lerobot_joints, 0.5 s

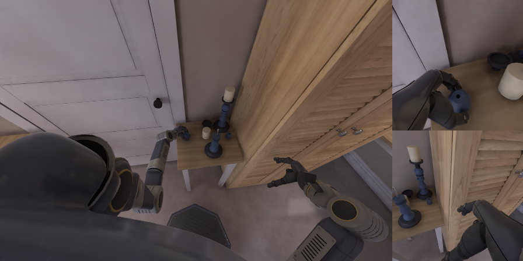R joints -5 -7 26 131 33 -88 10, 382 -188 984, 9 49 -87, 98 -18 0, 96, tips 15 -12 123, 23 106 124, 6 106 125, -10 40 66, -22 39 60. L joints 20 10 2 68 27 -37 5, 544 288 747, 26 -43 -87, -85 -53 0, 45, tips 15 -16 124, 24 -76 125, 7 -76 125, -10 -41 58, -21 -40 53. Torso joints 643. Base. Camera 100 29 1496, 55 23 -80, 39 -92 0
{"right_j1.pos": -4.5, "right_j2.pos": -6.8, "right_j3.pos": 26.1, "right_j4.pos": 131.1, "right_j5.pos": 32.8, "right_j6.pos": -87.8, "right_j7.pos": 9.9, "right_grip.pos": 100, "right_thumb_x.pos": 15.1, "right_thumb_y.pos": -12.3, "right_thumb_z.pos": 123.0, "right_index_x.pos": 23.3, "right_index_y.pos": 105.5, "right_index_z.pos": 124.3, "right_middle_x.pos": 5.9, "right_middle_y.pos": 106.1, "right_middle_z.pos": 125.3, "right_ring_x.pos": -10.2, "right_ring_y.pos": 40.2, "right_ring_z.pos": 66.4, "right_little_x.pos": -21.7, "right_little_y.pos": 39.0, "right_little_z.pos": 60.1, "left_j1.pos": 19.8, "left_j2.pos": 9.6, "left_j3.pos": 1.5, "left_j4.pos": 68.1, "left_j5.pos": 27.5, "left_j6.pos": -37.3, "left_j7.pos": 4.8, "left_grip.pos": 47, "left_thumb_x.pos": 15.1, "left_thumb_y.pos": -16.1, "left_thumb_z.pos": 124.4, "left_index_x.pos": 23.8, "left_index_y.pos": -76.1, "left_index_z.pos": 125.2, "left_middle_x.pos": 6.6, "left_middle_y.pos": -76.4, "left_middle_z.pos": 125.1, "left_ring_x.pos": -9.8, "left_ring_y.pos": -41.5, "left_ring_z.pos": 57.8, "left_little_x.pos": -21.2, "left_little_y.pos": -40.3, "left_little_z.pos": 52.8, "t1.pos": 643.4, "forward.pos": 0.0, "left.pos": 0.0, "turn_left.pos": 0.0}

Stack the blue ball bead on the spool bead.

{"right_j1.pos": -4.5, "right_j2.pos": -6.8, "right_j3.pos": 26.1, "right_j4.pos": 131.1, "right_j5.pos": 32.9, "right_j6.pos": -87.8, "right_j7.pos": 9.9, "right_grip.pos": 100, "right_thumb_x.pos": 14.9, "right_thumb_y.pos": -11.9, "right_thumb_z.pos": 123.1, "right_index_x.pos": 23.1, "right_index_y.pos": 105.6, "right_index_z.pos": 124.3, "right_middle_x.pos": 5.9, "right_middle_y.pos": 106.2, "right_middle_z.pos": 125.3, "right_ring_x.pos": -10.2, "right_ring_y.pos": 40.4, "right_ring_z.pos": 66.7, "right_little_x.pos": -21.4, "right_little_y.pos": 39.1, "right_little_z.pos": 60.0, "left_j1.pos": 18.9, "left_j2.pos": 8.7, "left_j3.pos": 1.6, "left_j4.pos": 75.1, "left_j5.pos": 23.6, "left_j6.pos": -42.4, "left_j7.pos": 10.1, "left_grip.pos": 32, "left_thumb_x.pos": 15.5, "left_thumb_y.pos": -33.7, "left_thumb_z.pos": 121.4, "left_index_x.pos": 22.6, "left_index_y.pos": -65.9, "left_index_z.pos": 123.6, "left_middle_x.pos": 6.5, "left_middle_y.pos": -67.9, "left_middle_z.pos": 123.3, "left_ring_x.pos": -9.8, "left_ring_y.pos": -42.5, "left_ring_z.pos": 55.5, "left_little_x.pos": -21.2, "left_little_y.pos": -41.5, "left_little_z.pos": 51.5, "t1.pos": 643.5, "forward.pos": 0.0, "left.pos": -0.2, "turn_left.pos": 0.0}
